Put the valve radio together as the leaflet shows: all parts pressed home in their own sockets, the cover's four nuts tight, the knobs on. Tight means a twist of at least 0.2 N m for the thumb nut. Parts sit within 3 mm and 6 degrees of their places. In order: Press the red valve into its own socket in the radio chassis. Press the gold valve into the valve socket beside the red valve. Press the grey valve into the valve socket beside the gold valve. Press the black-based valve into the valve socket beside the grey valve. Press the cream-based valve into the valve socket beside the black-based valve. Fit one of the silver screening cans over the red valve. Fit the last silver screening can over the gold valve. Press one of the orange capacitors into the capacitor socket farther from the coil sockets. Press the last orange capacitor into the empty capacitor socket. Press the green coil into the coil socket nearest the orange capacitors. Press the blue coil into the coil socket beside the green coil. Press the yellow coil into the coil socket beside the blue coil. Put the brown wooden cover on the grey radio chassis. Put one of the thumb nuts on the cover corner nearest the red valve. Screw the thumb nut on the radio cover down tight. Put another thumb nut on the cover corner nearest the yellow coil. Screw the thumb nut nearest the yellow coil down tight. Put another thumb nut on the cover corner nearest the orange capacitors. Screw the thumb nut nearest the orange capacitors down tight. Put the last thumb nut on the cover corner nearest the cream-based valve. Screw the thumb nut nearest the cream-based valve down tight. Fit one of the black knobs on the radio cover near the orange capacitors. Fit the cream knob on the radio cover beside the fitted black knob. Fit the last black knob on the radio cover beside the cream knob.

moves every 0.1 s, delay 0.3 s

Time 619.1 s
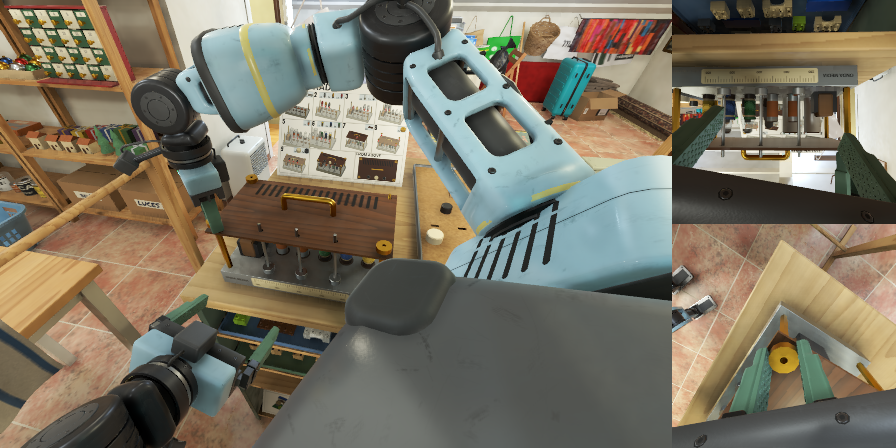C540 R449583348500600500444500583025e525511344 L469593308521545587408480533110e405560204 E445540

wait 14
R500500500500503500500
R500500500500513500500
R500500500500523500500
R500500500500525500500
R500500500500516500500
hold
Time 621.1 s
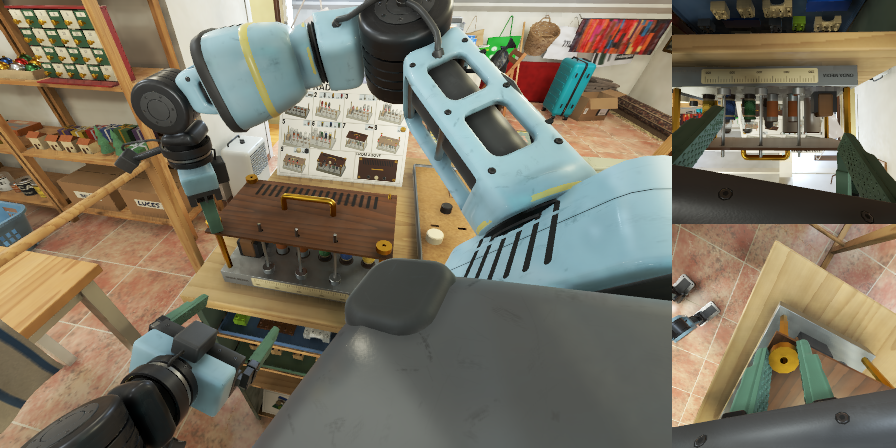C540 R449583348500600500455500589025e525511344 L469593308521545587408480533110e405560204 E445540

R500500500500501500500
hold
R500500500500500500514
hold
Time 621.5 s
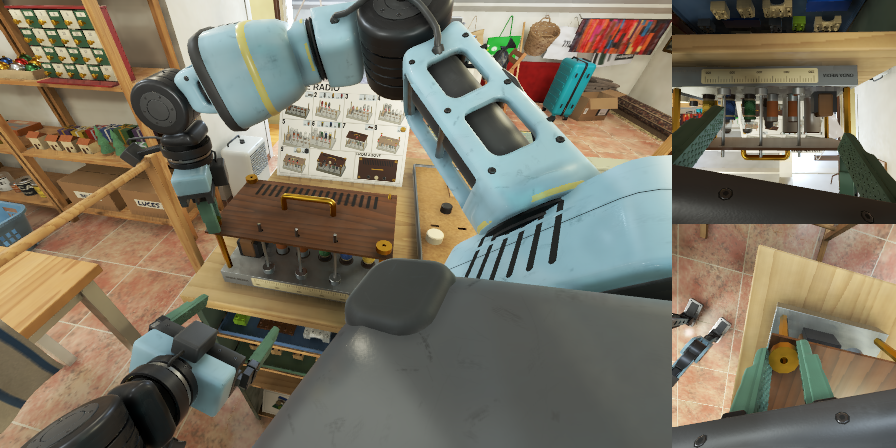C540 R449583348500600500473500596025e524510343 L469593308521545587408480533110e405560204 E445540

hold
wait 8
R500500500500497500500
R500500500500486500500
R500500500500475500500
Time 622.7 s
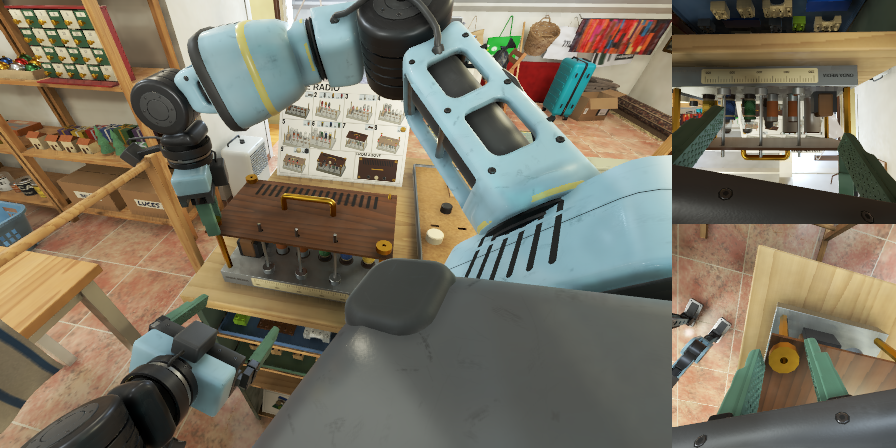C540 R449583348500600500473500596039e524510343 L469593308521545587408480533110e405560204 E445540

R500500500500470500500
R500500500500469500500
R500500500500469500500
R500500500500469500500
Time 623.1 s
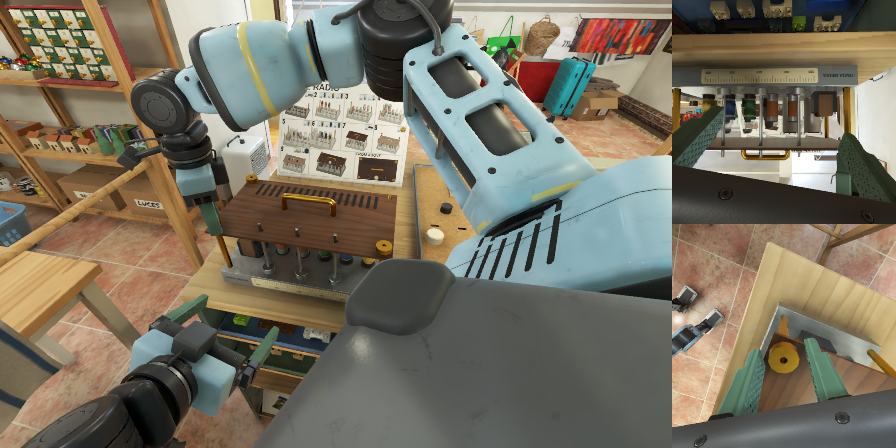C540 R449583348500600500455500589039e525510344 L469593308521545587408480533110e405560204 E445540

R500500500500469500500
R500500500500470500500
R500501500500470500500
R500501500500469500500
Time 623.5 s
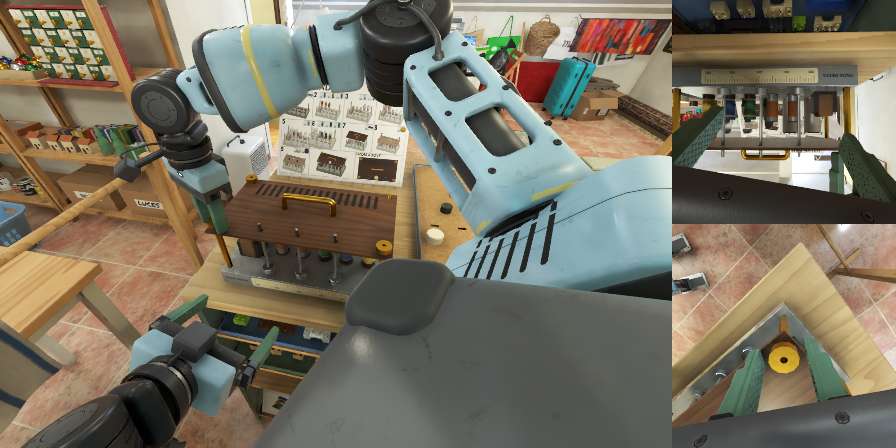C540 R449583348500600500420500560039e525512345 L469593308521545587408480533110e405560204 E445540

R500500499500469500500
R500500500500469500500
R499500500500469500500
R499500500500470500500
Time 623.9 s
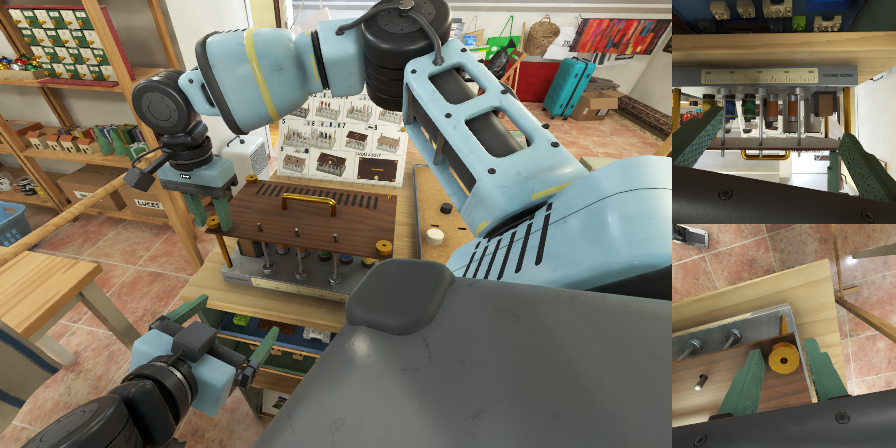C540 R449583348500600500402500518039e525514346 L469593308521545587408480533110e405560204 E445540

R500500500500470500500
R501500500500469500500
R500500500500469500500
R500500500500472500500
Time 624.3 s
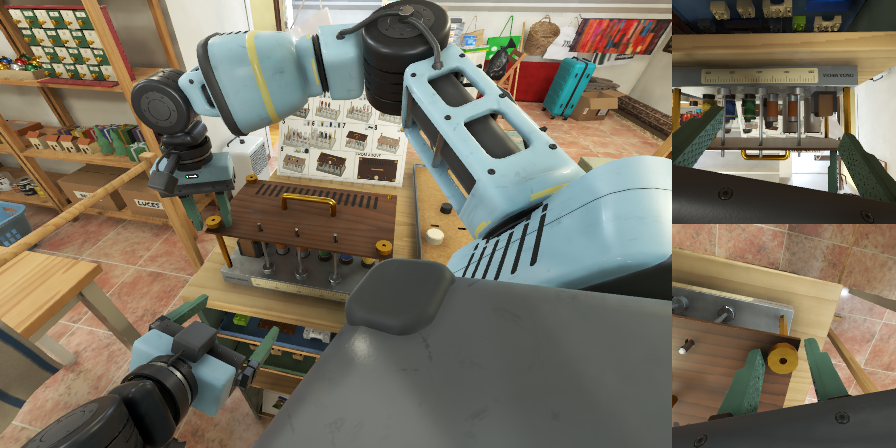C540 R449583348500600500404500473039e525515346 L469593308521545587408480533110e405560204 E445540

R500500501500483500500
hold
R500500500
hold
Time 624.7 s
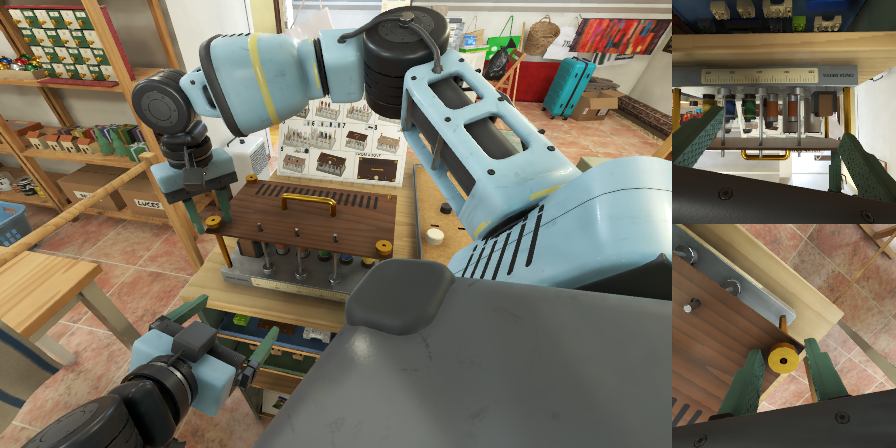C540 R449583348500600500425500434039e526517347 L468593308521545587408480533110e405560204 E445540

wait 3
R500500499500500500497
hold
R500500500500500500497
hold
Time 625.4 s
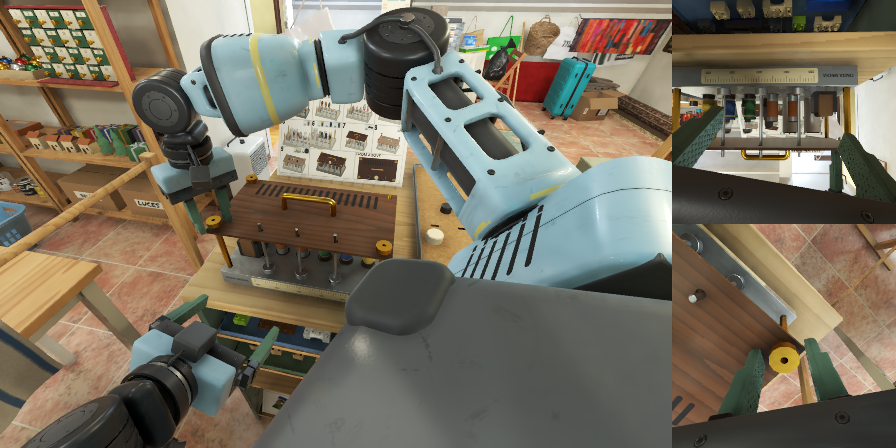C540 R449583348500600500428500430039e526517347 L469593308521545587408480533110e405560204 E445540

R500500500500500500497
R500500500
R500500500500500500497
hold
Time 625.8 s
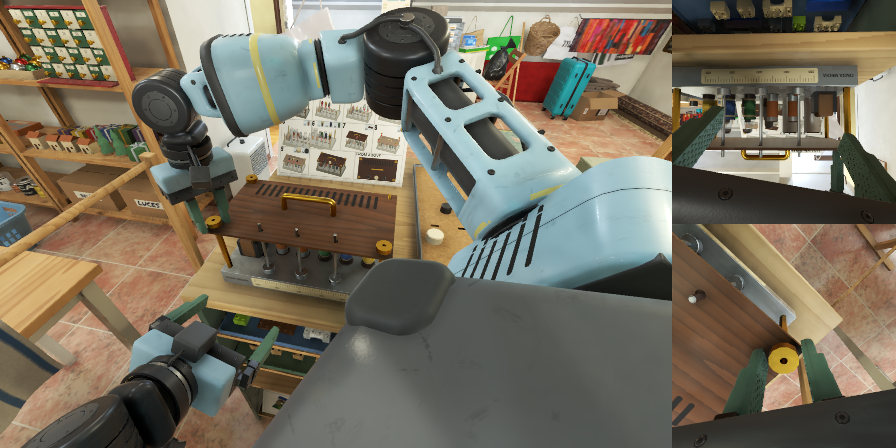C540 R449583348500600500428500430033e526517347 L469593308521545587408480533110e405560204 E445540

R500500500500500500497
hold
R500500500500500500497
hold
R500500500500500500497
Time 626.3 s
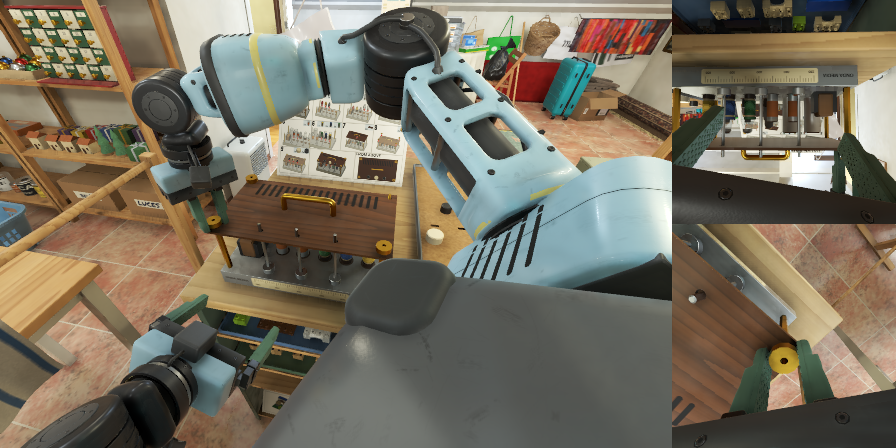C540 R449583348500600500428500430025e526517347 L469593308521545587408480533110e405560204 E445540

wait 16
R500500500500504500500
R500500500500517500500
R500500500500530500500
R500500500500536500500
R500500500500537500500
R500500500500537500500
